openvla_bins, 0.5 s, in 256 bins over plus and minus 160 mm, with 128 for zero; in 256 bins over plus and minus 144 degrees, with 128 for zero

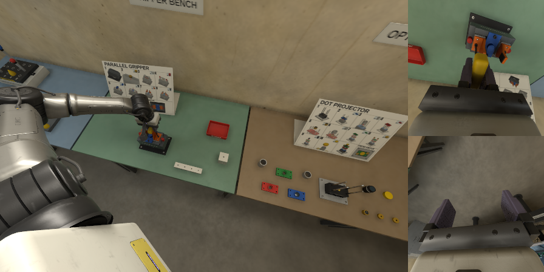R 469 445 375, 0 44 90, 71 63 -31, 94. L -250 -43 815, 0 44 90, -98 -16 8, 17. Base. Head 45 64. Camera 941, 0 -44 -90

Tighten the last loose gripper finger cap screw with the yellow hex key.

128 128 128 128 128 128 255 129 127 128 128 103 76 21 128 128 128 128 128
